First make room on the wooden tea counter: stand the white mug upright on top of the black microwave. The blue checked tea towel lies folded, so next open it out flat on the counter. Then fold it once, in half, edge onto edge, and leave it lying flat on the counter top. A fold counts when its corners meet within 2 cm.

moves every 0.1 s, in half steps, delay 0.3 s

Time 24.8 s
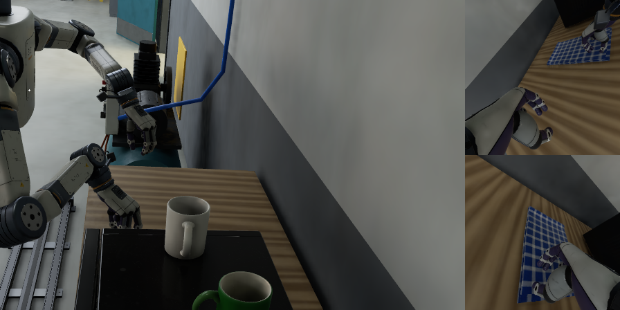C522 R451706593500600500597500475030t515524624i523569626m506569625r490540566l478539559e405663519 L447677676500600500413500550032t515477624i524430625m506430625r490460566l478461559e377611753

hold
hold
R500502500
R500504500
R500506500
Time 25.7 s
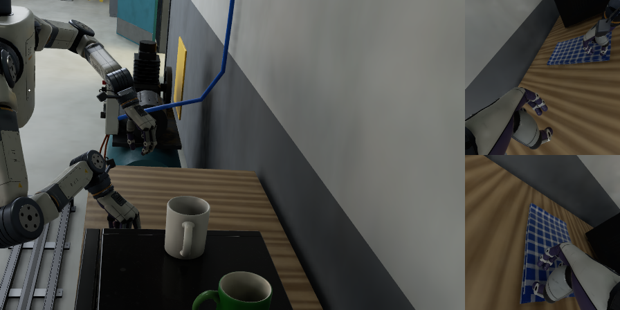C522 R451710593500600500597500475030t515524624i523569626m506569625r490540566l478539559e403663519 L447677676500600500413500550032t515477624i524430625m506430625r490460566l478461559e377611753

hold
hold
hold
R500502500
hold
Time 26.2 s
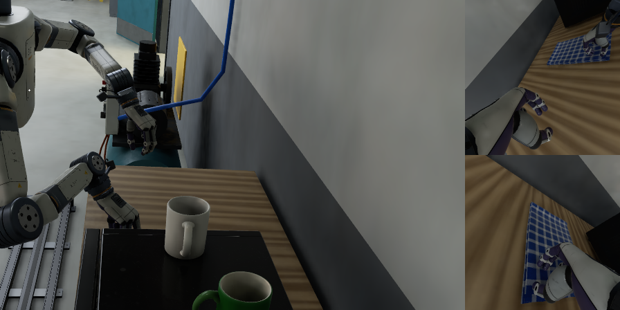C522 R451711593500600500597500475030t515524624i523569626m506569625r490540566l478539559e403663519 L447677676500600500413500550032t515477624i524430625m506430625r490460566l478461559e377611753

R500504500
R500506500
hold
hold
Rt501500500
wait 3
Rt500504500i500494499m500495500
R500506500
Ri500495500m500495500
Rt500504500i500496500m500495500
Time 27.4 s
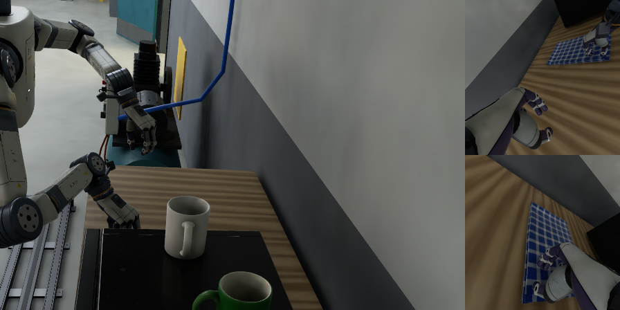C522 R451711593500600500597500475030t515524624i523569626m506569625r490540566l478539559e403663519 L447677676500600500413500550032t515477624i524430625m506430625r490460566l478461559e377611753

Ri500496500m500495500
Rt501504500i500495500m500495500
Rt501504500i500495500m500495500
Rt501505500i500495500m500495500
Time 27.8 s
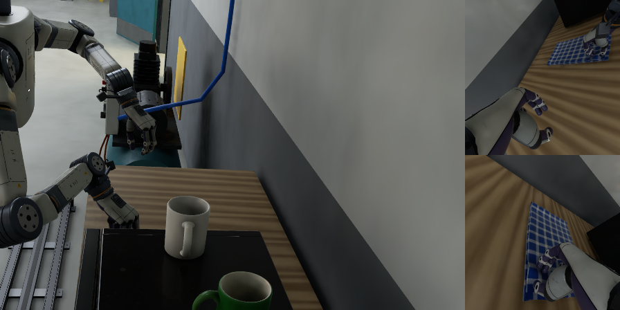C522 R451711593500600500597500475020t514528624i524563625m506562625r490540566l478539559e403663519 L447677676500600500413500550032t515477624i524430625m506430625r490460566l478461559e377611753

Ri500494500m500495500
Rt500505500i500494500m500495500
Rt500506500i500493499m500495500
Rt500506500i500492499m500495500
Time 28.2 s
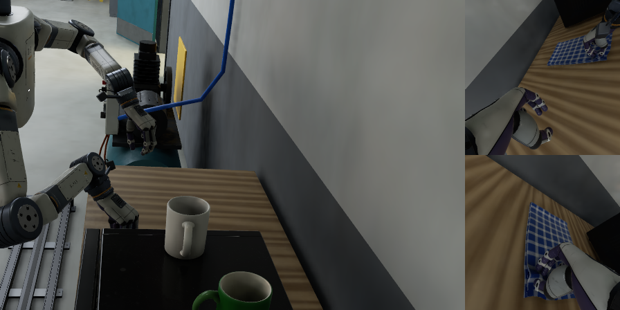C522 R451711593500600500597500475012t515531624i524559626m506556625r490540566l478539559e403663519 L447677676500600500413500550032t515477624i524430625m506430625r490460566l478461559e377611753

R500506498t501507500i499493499m500494500
Rt501504499m500497500
Rt501511497i498494498m499496498
R500506498t502519494i497491497m499492496r500500497l501500497
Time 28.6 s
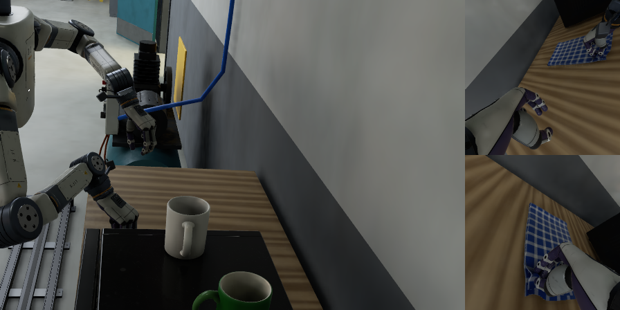C522 R451711593500600500597500475003t514533625i525552626m506550626r490540566l478539559e403663519 L447677676500600500413500550032t515477624i524430625m506430625r490460566l478461559e377611753

Rt503523492i497490496m499491495
Rr500500497
Rr500500497l501501498
Rl501501498
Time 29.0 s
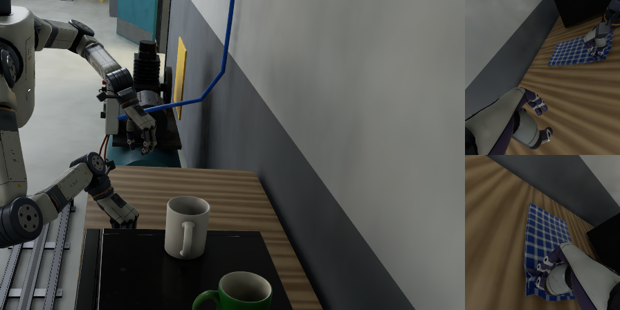C522 R451711593500600500597500475000t514534625i524549625m506549626r490540565l478539559e403663519 L447677676500600500413500550032t515477624i524430625m506430625r490460566l478461559e377611753

Rr500500497l500500498
Rr500501497l500500498
Rl500500498
R502498498r500501498l500501498
R509484494r500501498l500501498
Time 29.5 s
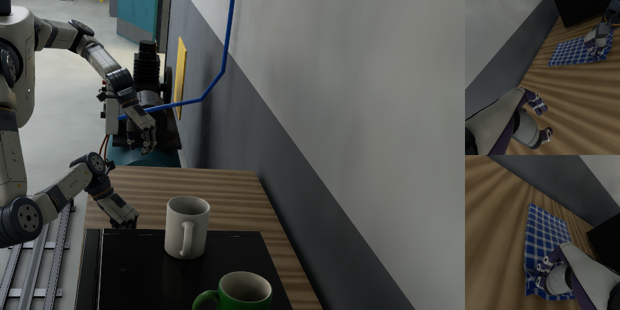C522 R451711593500600500597500475000t514535625i524549625m508549626r490540560l479540554e403663519 L447677676500600500413500550032t515477624i524430625m506430625r490460566l478461559e377611753

R519470485
R528456479500498500500r500501499l500501499
R533450473500494500500r500501499
R545452465500488500500
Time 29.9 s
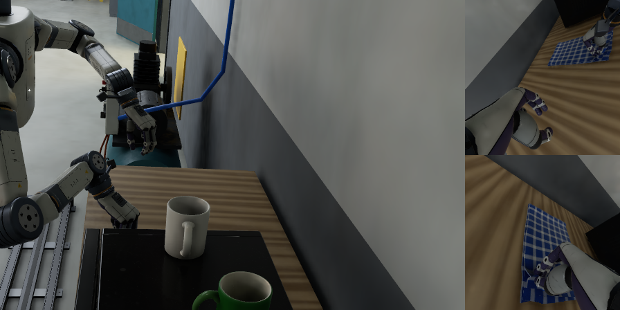C522 R452709592500600500597500475000t514535625i524549625m508549626r490541557l478541552e403663518 L447677676500600500413500550032t515477624i524430625m506430625r490460566l478461559e377611753

R559458456500480500500r499501499
R573466444500472500500e524428435
R582474437500468500500e520420432
R587492434500468500500e512426441
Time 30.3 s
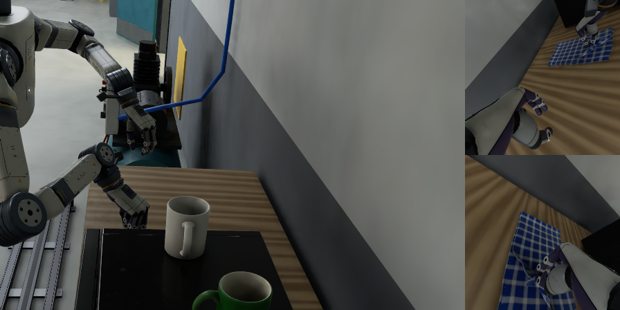C522 R459700586500600500598500480000t514535625i524549625m508549626r490542556l478542551e407658513 L447677676500600500413500550032t515477624i524430625m506430625r490460566l478461559e377611753

R585510436500470500500
R576526440500474498500
R566534447500478498500
R552532460500484500500
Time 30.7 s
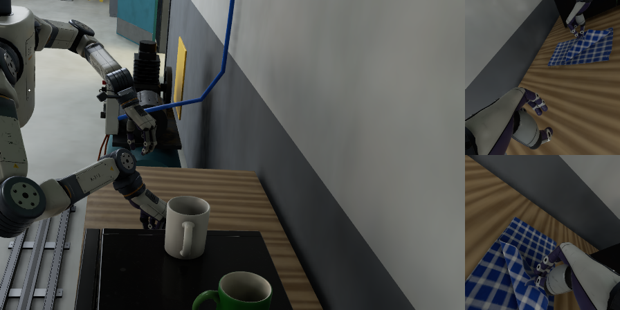C522 R476696573500600499600501502000t514535625i524549625m508549626r489543556l478542551e411643501 L447677676500600500413500550032t515477624i524430625m506430625r490460566l478461559e377611753

R537524472502488500500
R519514485
hold
hold
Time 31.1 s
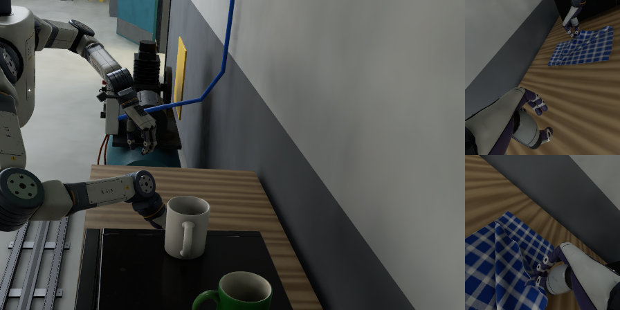C522 R487701564500600499599500515000t514535625i524549625m508549626r489543556l478542551e411637497 L447677676500600500413500550032t515477624i524430625m506430625r490460566l478461559e377611753

hold
hold
Rt502519493i498494497m498493495r500500501
Rt501507497i500507501m499504498r500499504l500500502
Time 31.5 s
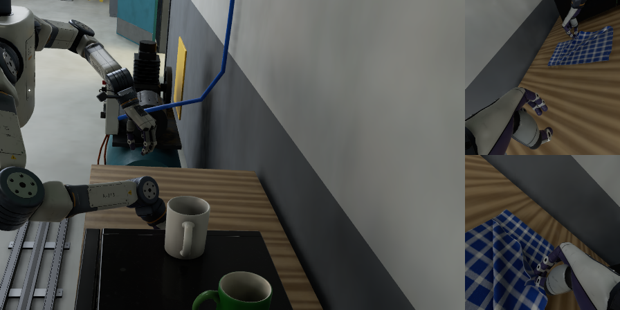C522 R489703562500600500598500518000t514535625i524549625m508549626r489543556l478542551e411637496 L447677676500600500413500550032t515477624i524430625m506430625r490460566l478461559e377611753

Rt501493499i501515501m500517500r501498508l501497505
Rt501487500i500519500m499517500r500499506l501497506
Rt500485501i499515499m499516500l501498506
Ri499508499m499507499r500500502
Rt500497500i500503500m500503500r500500502
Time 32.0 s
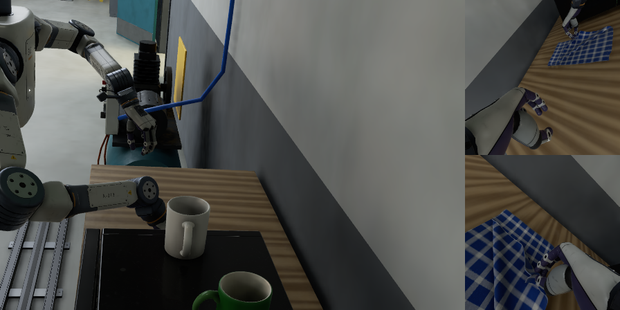C522 R489703562500600500598500518003t515538623i524555626m507556625r490541560l478541553e411637496 L447677676500600500413500550032t515477624i524430625m506430625r490460566l478461559e377611753

hold
Rr500500501
Rr500499501
hold
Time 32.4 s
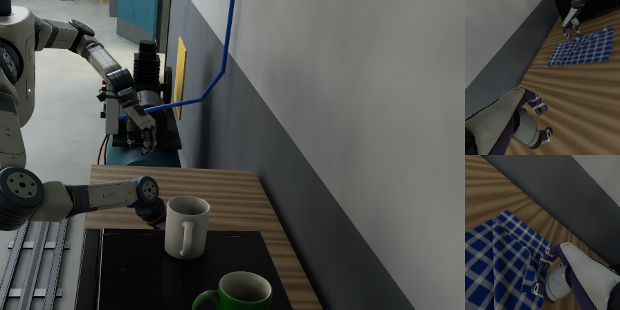C522 R489703562500600500598500518032t515523624i523570625m506570625r490541564l479539559e411637496 L447677676500600500413500550032t515477624i524430625m506430625r490460566l478461559e377611753

hold
hold
R495478505
R490458512500498500500
R476456520498492500500
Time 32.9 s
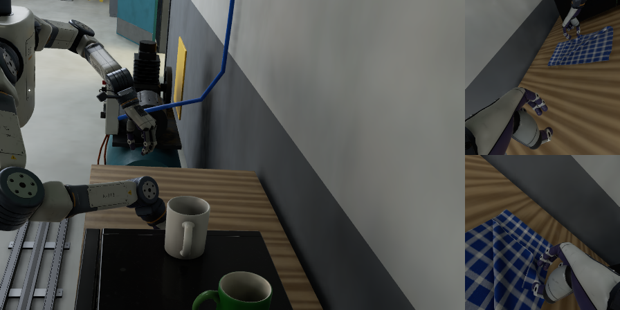C522 R489703562500600500598500518033t515523624i524571625m506571625r490540566l479539559e411637496 L447677676500600500413500550032t515477624i524430625m506430625r490460566l478461559e377611753

R462468530498484500500
R449488538500474500500
R440506542500466500500
R433516545500462502500
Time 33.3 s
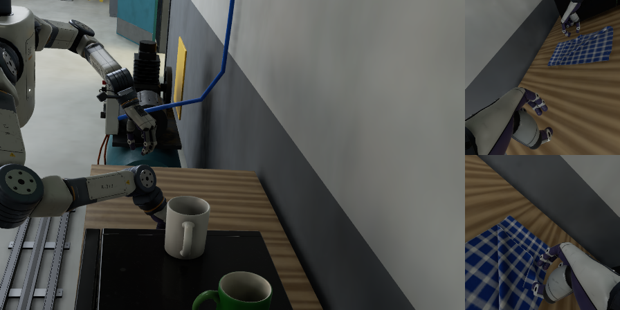C522 R486696565500600499598500521033t515523624i524571625m506571625r490540566l479539559e411635495 L447677676500600500413500550032t515477624i524430625m506430625r490460566l478461559e377611753

R433516545500460502500
R435516545502460500500
R435516545502462500500
R433516545500462500500
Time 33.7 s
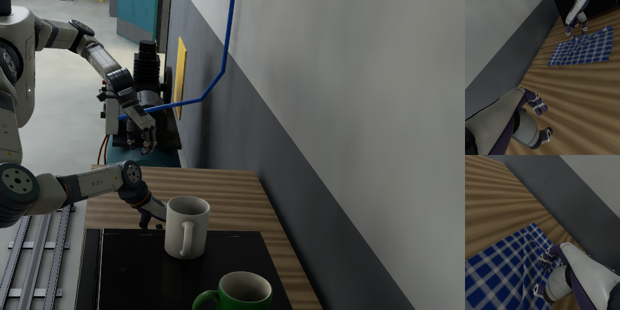C522 R474697574500600499590500544033t515523624i524571625m506571625r490540566l479539559e410634493 L447677676500600500413500550032t515477624i524430625m506430625r490460566l478461559e377611753

R433514545500462500500
R438514542500464500500
R444514539500468502500e509506508
R456512531500474502500
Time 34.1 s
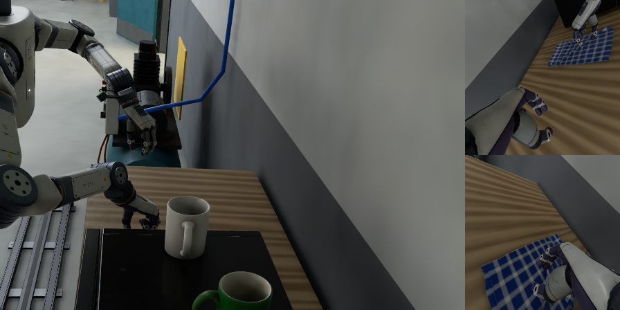C522 R462700582500600499577500564033t515523624i524571625m506571625r490540566l479539559e409634493 L447677676500600500413500550032t515477624i524430625m506430625r490460566l478461559e377611753

R470508521500482500500
R484504511502490500500
R493500505
hold
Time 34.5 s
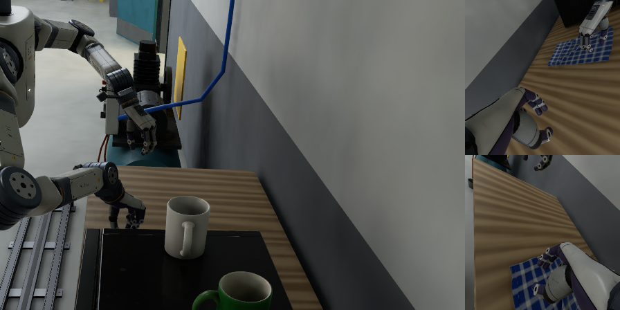C522 R450703591500600499559501581033t515523624i524571625m506571625r490540566l479539559e410636495 L447677676500600500413500550032t515477624i524430625m506430625r490460566l478461559e377611753

hold
hold
R499514504
R498526510
R498530510
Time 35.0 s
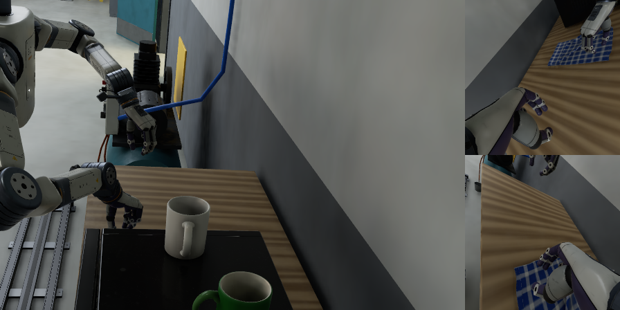C522 R449703592500600500557500582033t515523624i524571625m506571625r490540566l479539559e410636495 L447677676500600500413500550032t515477624i524430625m506430625r490460566l478461559e377611753

R499526506
R499522504
R500520502
hold
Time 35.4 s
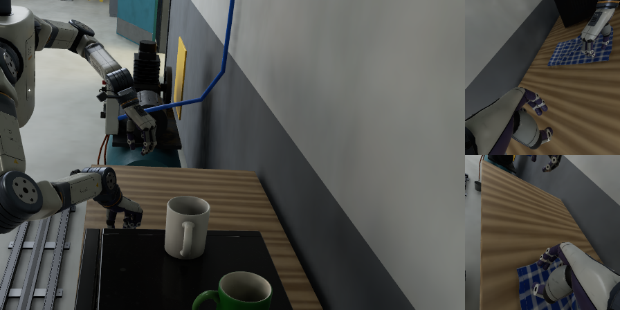C522 R449707593500600500557500582033t515523624i524571625m506571625r490540566l479539559e410639497 L447677676500600500413500550032t515477624i524430625m506430625r490460566l478461559e377611753

hold
hold
hold
R500502500
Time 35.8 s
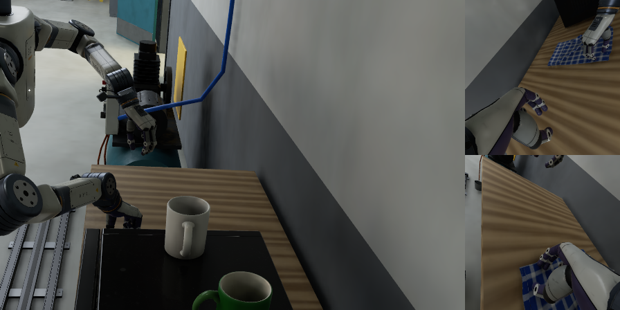C522 R449711594500600500557500582033t515523624i524571625m506571625r490540566l479539559e409641498 L447677676500600500413500550032t515477624i524430625m506430625r490460566l478461559e377611753

R500506500
R500508500
R500506500
R500506500
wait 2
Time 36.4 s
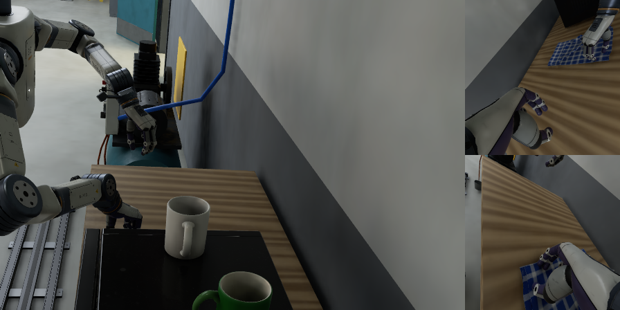C522 R449711594500600500557500582033t515523624i524571625m506571625r490540566l479539559e409641498 L447677676500600500413500550032t515477624i524430625m506430625r490460566l478461559e377611753

Rt500505500i500495500m500495500
hold
Rt500505500i500495500m500495500
Rt500505500i500495500m500495500
Rt500505500i500495500m500495500
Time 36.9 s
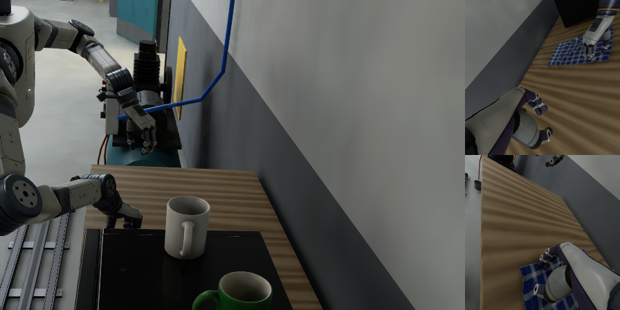C522 R449712594500600500557500582029t515524624i524568625m506568625r490540566l479539559e409641498 L447677676500600500413500550032t515477624i524430625m506430625r490460566l478461559e377611753

Rt500505500i500495500m500495500
Rt500505500i500494500m500495500
Rt500506500i500494500m500495500
Rt500506500i500494500m500495500
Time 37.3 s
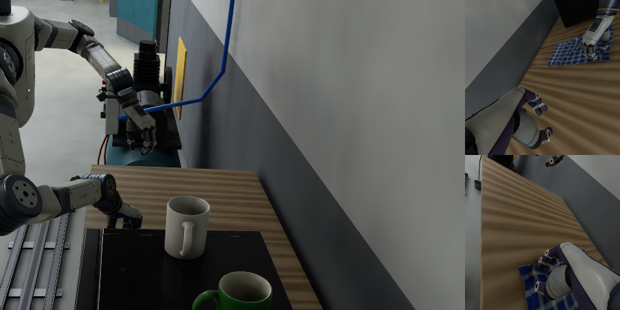C522 R449712594500600500557500582018t515529625i524562626m506562625r490540566l479539559e409641498 L447677676500600500413500550032t515477624i524430625m506430625r490460566l478461559e377611753

Rt500507500i500494500m500495500
Rt501507499i499493499m500495500
R498504498t501508499i499493499m500495500
Rt501508499i499493498m500495499
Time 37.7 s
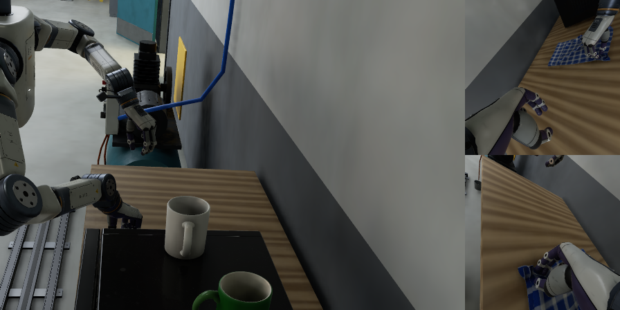C522 R449712594500600500557500582009t514533625i524556626m506557625r490540566l479539559e409641498 L447677676500600500413500550032t515477624i524430625m506430625r490460566l478461559e377611753

Rm500494500
R500506500i500498499m500498499
Rt501510497i499497499m499496498r500500499l500500499
Rt502516494i498494498m499493496r500500497l501500498
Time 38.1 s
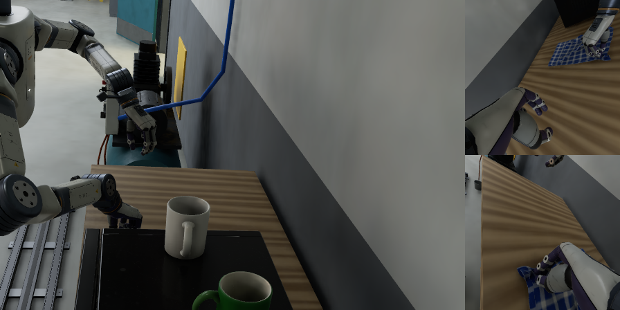C522 R449711594500600500557500582000t515538625i524550626m507552626r490540566l479539559e409641498 L447677676500600500413500550032t515477624i524430625m506430625r490460566l478461559e377611753

Rt502520492i497492497m499491496l501500497
R500504500m499493496r500500497
Rr500500497l501500497
Rr500500497
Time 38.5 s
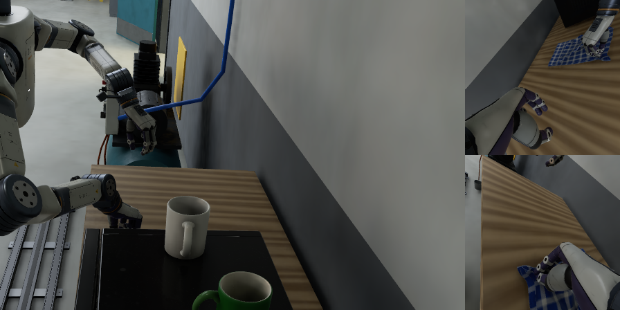C522 R449712594500600500557500582000t515543624i524548625m506548625r490540564l479539558e409641498 L447677676500600500413500550032t515477624i524430625m506430625r490460566l478461559e377611753

Ri497492497r500500497l500500498
Rr500501497l500500498
Rl500501498
Rr500501498
R500500500t503513495i499495498m500496498r500500499
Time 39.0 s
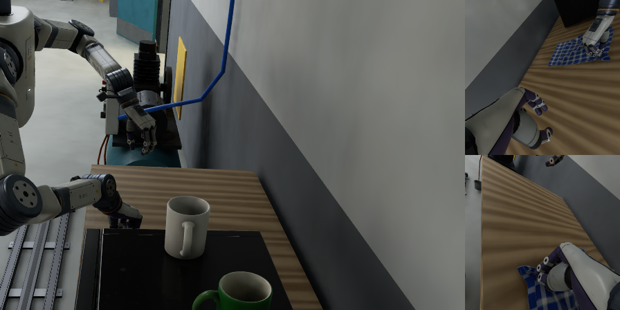C522 R449712594500600500557500582000t514544624i523547625m505548624r490540560l479539554e409641498 L447677676500600500413500550032t515477624i524430625m506430625r490460566l478461559e377611753

R500498498t502500499i501506501m501507500r500500502l500500502
R500496498t501485500i501516502m501517501r500499506l500499505
R500494500t501479501i501520502m501521502
R500494500t500482501i500521499m500515501
R500494500t500491500i500515498r500500502l500500502
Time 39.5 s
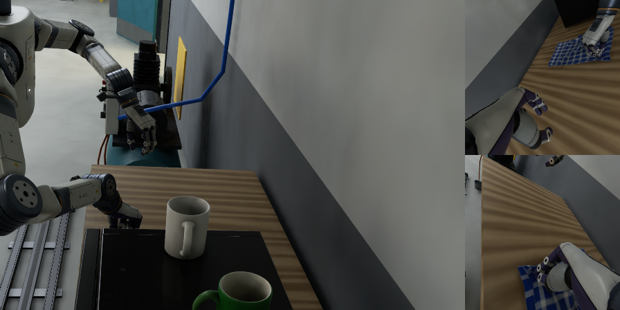C522 R449711594500600500557500582000t514543623i523549625m506552624r490540559l479540554e409641498 L447677676500600500413500550032t515477624i524430625m506430625r490460566l478461559e377611753

Ri500505499r500500502
R500498500l500500502
Ri500498500r500501502
hold
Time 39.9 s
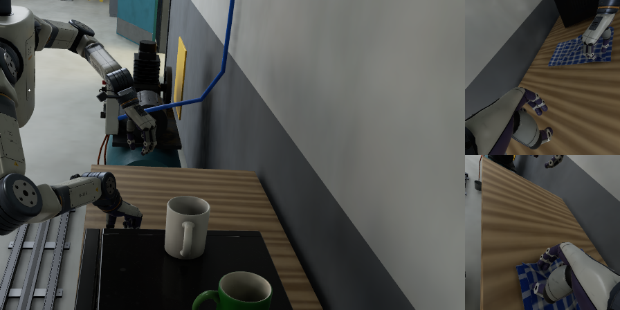C522 R449710594500600500557500582032t515524624i524572625m506570626r490540564l479539558e409641498 L447677676500600500413500550032t515477624i524430625m506430625r490460566l478461559e377611753

Ri500499500
hold
R500502500
R500506500
R500508502
R500506502
hold
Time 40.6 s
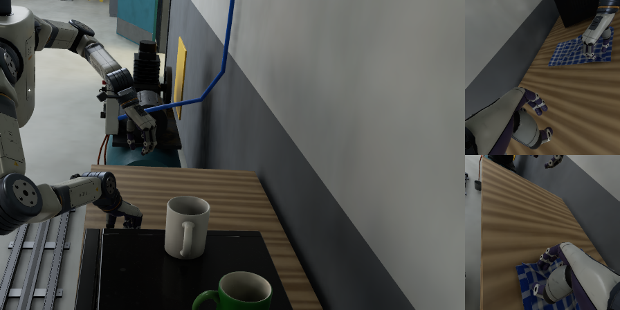C522 R449710594500600500557500582032t515523624i524570625m506570625r490541566l478539560e409641498 L447677676500600500413500550032t515477624i524430625m506430625r490460566l478461559e377611753

R500502500
hold
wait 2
R500502500
R500504500
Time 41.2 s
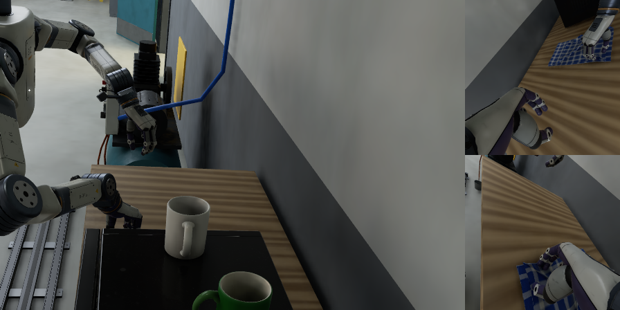C522 R449711594500600500557500582032t515523624i524570625m506570625r490541566l478539560e409641498 L447677676500600500413500550032t515477624i524430625m506430625r490460566l478461559e377611753

R500506500m500501500
hold
R500506500
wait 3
Rt500504500i500496500m500496500
hold
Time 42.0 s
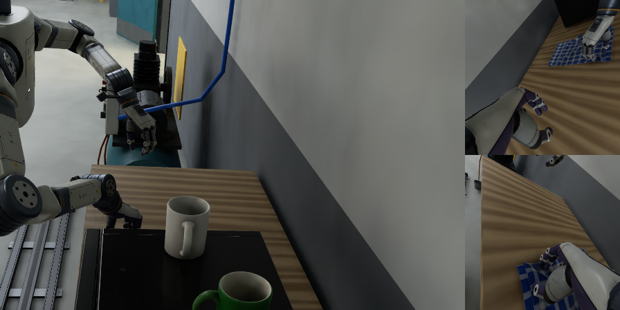C522 R449712594500600500557500582032t515523624i524570625m506570625r490541566l478539560e409642498 L447677676500600500413500550032t515477624i524430625m506430625r490460566l478461559e377611753

Rt500504500i500495500m500496500
R500504498t500504500i500495500m500496500
Rt500504500i500495500m500496500
Rt500504500i500495500m500496500
R500506500t500504500i500495500m500496500
Rt500505500i500495500m500496500
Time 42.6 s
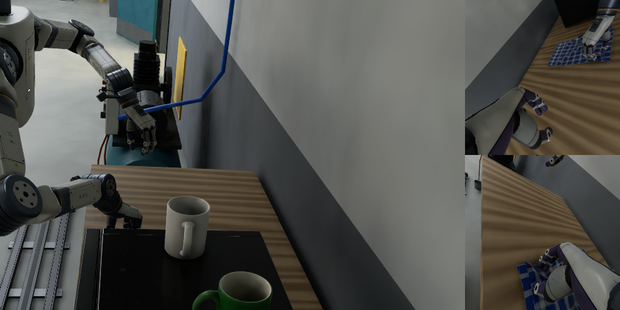C522 R449712594500600500557500582024t515526624i524565625m506565625r490541566l478539560e409642498 L447677676500600500413500550032t515477624i524430625m506430625r490460566l478461559e377611753

Rt500505500i500494500m500496500
Rt500506500i500494500m500496500
R500504500t500506500i500494500m500496501
Rt501506499i499493499m500496500
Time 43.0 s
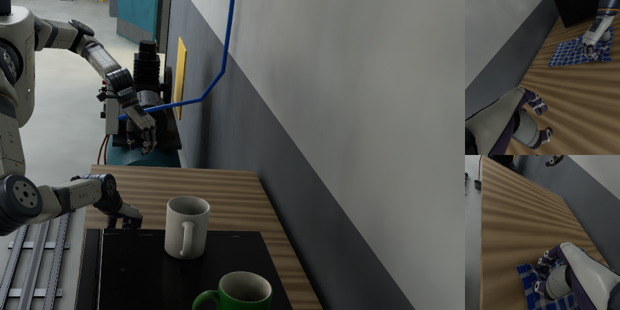C522 R449712594500600500557500582016t515529624i524559626m506560625r490541566l478539560e409642498 L447677676500600500413500550032t515477624i524430625m506430625r490460566l478461559e377611753

Rt501507500i499493499m500495500
R500506498t501506500i500494499m500495500
Rt500506500i500496499m500495500
Rt500502499m500494500
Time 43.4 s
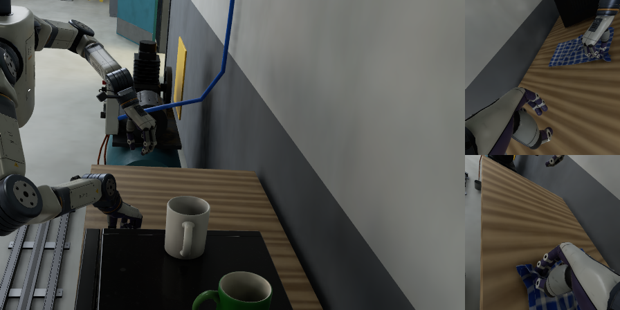C522 R449712594500600500557500582007t514533625i524554626m506557626r490541566l478539560e409642498 L447677676500600500413500550032t515477624i524430625m506430625r490460566l478461559e377611753

Rt500507498i499497499m500498499
Rt501514496i498494498m500496497r500500498l501500499
R498506498t501520494i497491497m499494496r500500497l501500497
Rt502524492i496490496m499492496
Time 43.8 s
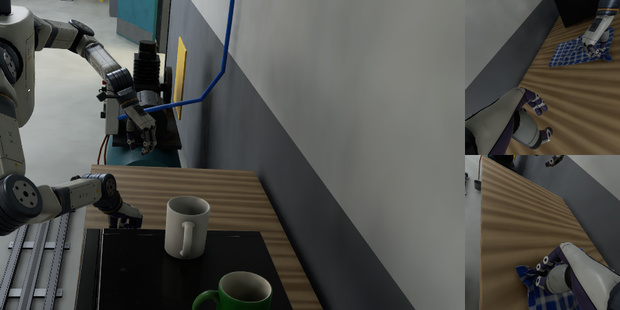C522 R449711594500600500557500582000t515534626i525549625m506551626r490541566l478539560e409641498 L447677676500600500413500550032t515477624i524430625m506430625r490460566l478461559e377611753

R500504500t502523492r499500497l501500497
Rr499500497l501500497
Rr500500497
Rr500500497l500500498
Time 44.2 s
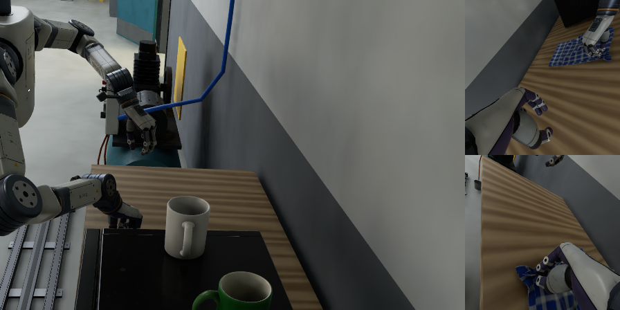C522 R449712594500600500557500582000t515536625i525549625m506551626r491540564l479539557e409641498 L447677676500600500413500550032t515477624i524430625m506430625r490460566l478461559e377611753

Rr500501497l500500498
R500502500l500501498
R508484499r500501497
R518462499l500501499
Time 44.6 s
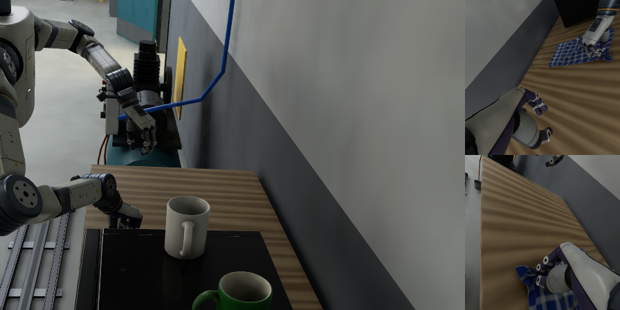C522 R449711594500600500557500582000t515536625i525549625m506551626r490540560l479539554e409642498 L447677676500600500413500550032t515477624i524430625m506430625r490460566l478461559e377611753

R529442499m499491495r500501498l500501499 L500500498
R535434498 L501500496
R547430496500500498500r499501499l500501499 L502502490
R562426497501500494500r499501499 L503504484
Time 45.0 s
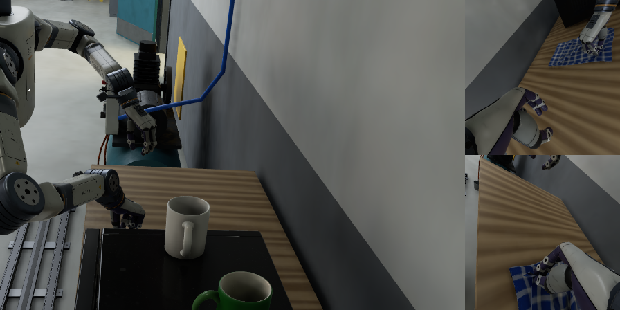C522 R451707594500600500557500582000t514537625i525549625m506551626r490541557l479540552e410640498 L447677676500600500413500550032t515477624i524430625m506430625r490460566l478461559e377611753

R574424495501500492500l500501500 L505506481
R580422494501500492500 L506506479
R584420495504500491500 L506506477
R584420495504500491500 L505506474
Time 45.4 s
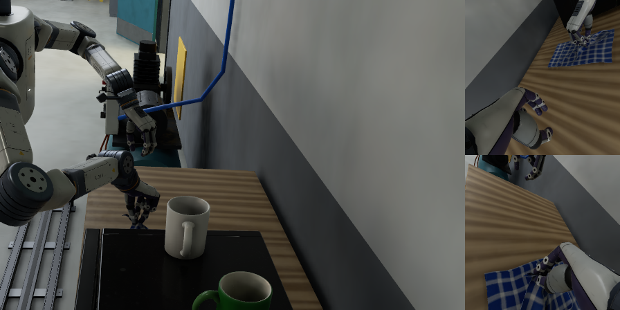C522 R460694593502600500557499582000t514537625i525549625m506551626r490542556l478541551e415634497 L447678674500600500413500550032t515477624i524430625m506430625r490460566l478461559e378612752

R586422495502500490500 L504508464
R588426497502500490500 L501512449
R587438499502500490500 L499518425
R586450499502502490500 L497524402
